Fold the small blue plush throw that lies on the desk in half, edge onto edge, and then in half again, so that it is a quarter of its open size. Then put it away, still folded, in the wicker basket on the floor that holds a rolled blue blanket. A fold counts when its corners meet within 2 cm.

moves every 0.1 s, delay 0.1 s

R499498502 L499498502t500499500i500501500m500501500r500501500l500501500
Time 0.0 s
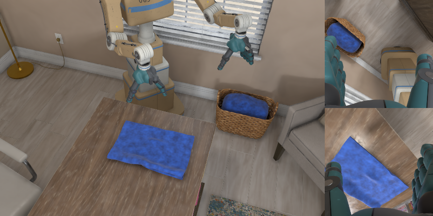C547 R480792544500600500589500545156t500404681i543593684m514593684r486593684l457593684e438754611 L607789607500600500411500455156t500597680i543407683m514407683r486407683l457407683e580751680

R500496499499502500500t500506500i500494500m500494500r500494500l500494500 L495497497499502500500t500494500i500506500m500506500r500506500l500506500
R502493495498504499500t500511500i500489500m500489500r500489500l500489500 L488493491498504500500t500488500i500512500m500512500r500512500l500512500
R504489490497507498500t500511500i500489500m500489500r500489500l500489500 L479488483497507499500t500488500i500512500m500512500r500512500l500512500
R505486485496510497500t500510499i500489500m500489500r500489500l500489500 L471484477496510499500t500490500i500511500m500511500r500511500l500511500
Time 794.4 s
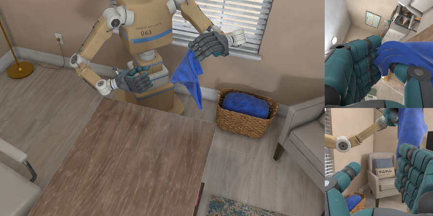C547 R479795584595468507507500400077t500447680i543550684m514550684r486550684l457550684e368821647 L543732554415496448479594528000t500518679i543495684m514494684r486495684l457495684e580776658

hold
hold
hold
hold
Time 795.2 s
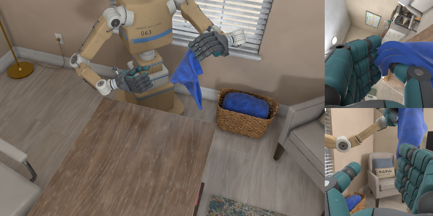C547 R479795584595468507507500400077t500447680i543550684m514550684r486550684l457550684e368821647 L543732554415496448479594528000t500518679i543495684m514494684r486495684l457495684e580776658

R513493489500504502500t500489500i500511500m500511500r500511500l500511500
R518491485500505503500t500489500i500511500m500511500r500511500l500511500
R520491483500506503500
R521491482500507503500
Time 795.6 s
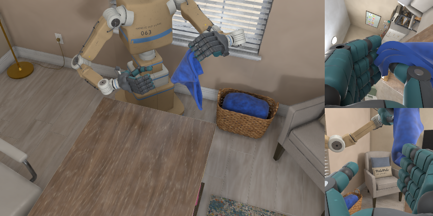C547 R485793579596471502502500400094t500439680i543559684m514559684r486559684l457559684e373823643 L543732554415496447479594528000t500518679i543495684m514494684r486495684l457495684e580776658

R521491482500507504500
R521490482500507504500
R520491482500507504500
R517492485500506503500
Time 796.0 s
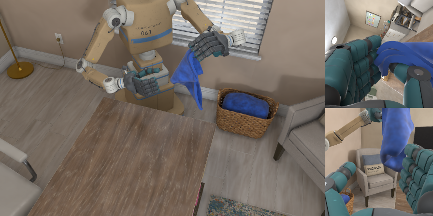C547 R494789570597476492492500400099t500437680i543561684m514561684r486561684l457561684e381825637 L543732554415496448479594528000t500518679i543495684m514494684r486495684l457495684e580776658

R513494489500505502500
R507496495
R502497500500502501500
hold
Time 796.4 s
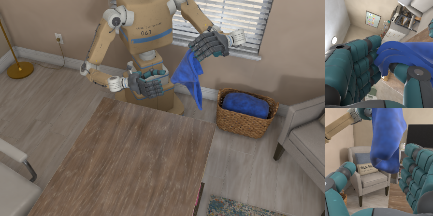C547 R499788565597478487487500401099t500436680i543561684m514561684r486561684l457561684e385826635 L543732554415496448479594528000t500518679i543495684m514494684r486495684l457495684e580776658

hold
R500498501
hold
R501498501
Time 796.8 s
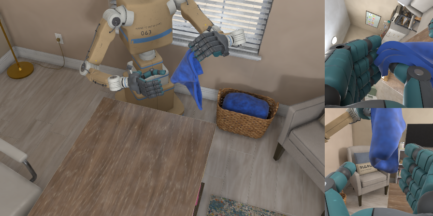C547 R499788565597479486486500401099t500436680i543561684m514561684r486561684l457561684e384826635 L543732554415496448479594528000t500518679i543495684m514494684r486495684l457495684e580776658

R501499501
hold
hold
hold
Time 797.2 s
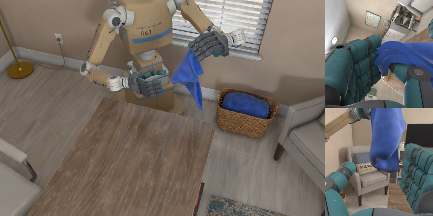C547 R499788565597478486486500401099t500436680i543561684m514561684r486561684l457561684e385826635 L543732554415496448479594528000t500518679i543495684m514494684r486495684l457495684e580776658

hold
hold
R505497500t500505500i500495500m500495500r500495500l500495500
R511495499
R516493498i500495500m500495500r500495500l500495500
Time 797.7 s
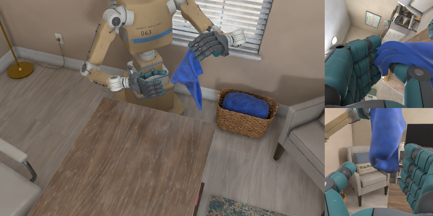C547 R501787564597478486486500401094t500439680i543558684m514558684r486558684l457558684e388827634 L543732554415496448479594528000t500518679i543495684m514494684r486495684l457495684e580776658

R519493498t500505500i500495500m500495500r500495500l500495500
R520493498t500505500i500495500m500495500r500495500l500495500
R521492498t500505500i500495500m500495500r500495500l500495500
R522492497t500505500i500495500m500495500r500495500l500495500
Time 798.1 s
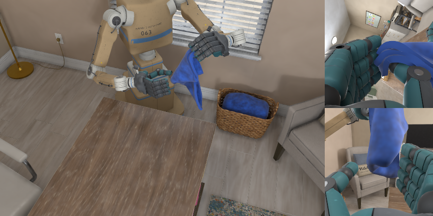C547 R510785562597478487486500401084t500443680i543553684m514553684r486553684l457553684e398830631 L543732554415496448479594528000t500518679i543495684m514494684r486495684l457495684e580776658

R522492497t500505500i500495500m500495500r500495500l500495500
R521492498t500505500i500495500m500495500r500495500l500495500
R519493498t500505500i500495500m500495500r500495500l500495500
R515494499t500505500i500495500m500495500r500495500l500495500
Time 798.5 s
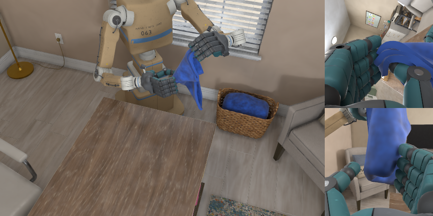C547 R519783560597478487486500401074t500448680i543547684m514547684r486547684l457547684e408831628 L543732554415496448479594528000t500518679i543495684m514494684r486495684l457495684e580776658

R512494499t500505500i500495500m500495500r500495500l500495500
R507496500t500505500i500495500m500495500r500495500l500495500
Rt500505500i500495500m500495500r500495500l500495500
Rt500505500i500495500m500495500r500495500l500495500
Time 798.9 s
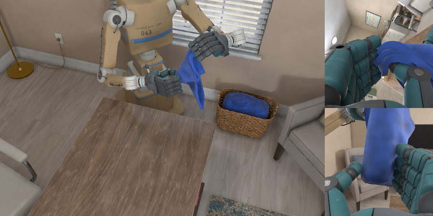C547 R523782560597478486486500401064t500452680i543542684m514542684r486542684l457542684e412831627 L544732554415496448479594528000t500518679i543495684m514494684r486495684l457495684e580776658

Rt500505500i500495500m500495500r500495500l500495500
Rt500505500i500495500m500495500r500495500l500495500
Rt500505500i500495500m500495500r500495500l500495500
Rt500505500i500494500m500494500r500494500l500494500
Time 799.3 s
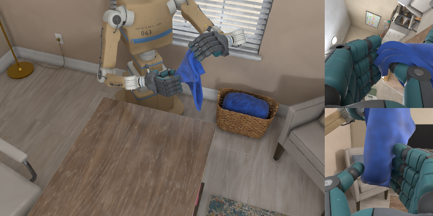C547 R522782560597478486486500401054t500457681i543536684m514536684r486536684l457536684e412831627 L543732554415496448479594528000t500518679i543495684m514494684r486495684l457495684e580776658

Rt500505500i500494500m500494500r500494500l500494500
Rt500505500i500495500m500495500r500495500l500495500
Rt500505500i500495500m500495500r500495500l500495500
Rt500506500i500495500m500495500r500495500l500495500
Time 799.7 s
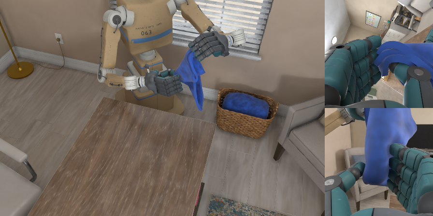C547 R522782560597478486486500401043t500461681i543530684m514530684r486530684l457530684e412831627 L543732554415496448479594528000t500518679i543495684m514494684r486495684l457495684e580776658

Rt500506500i500495500m500495500r500495500l500495500
Rt500506500i500495500m500495500r500495500l500495500
Rt500506500i500495500m500495500r500495500l500495500
Rt500506500i500495500m500495500r500495500l500495500
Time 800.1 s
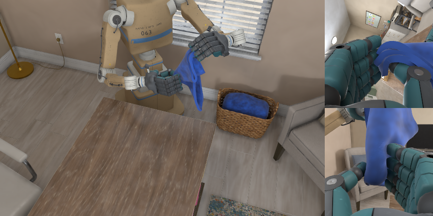C547 R522782560597478486486500401031t500467681i543524684m514524684r486524684l457524684e412831627 L543732554415496448479594528000t500518679i543495684m514494684r486495684l457495684e580776658

Rt500506500i500495500m500495500r500495500l500495500
Rt500506500i500495500m500495500r500495500l500495500
Rt500506500i500494500m500494500r500494500l500494500
Rt500506500i500494500m500494500r500494500l500494500
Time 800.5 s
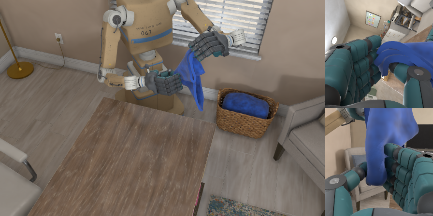C547 R522782560597478486486500401021t500472681i543519684m514519684r486519684l457519684e412831627 L543732554415496448479594528000t500518679i543495684m514494684r486495684l457495684e580776658

Rt500506500i500494500m500494500r500494500l500494500
Rt500506500i500494500m500494500r500494500l500494500
Rt500502499i500494499m500494499r500494499l500494499
Ri500493499m500499499r500493499l500493499
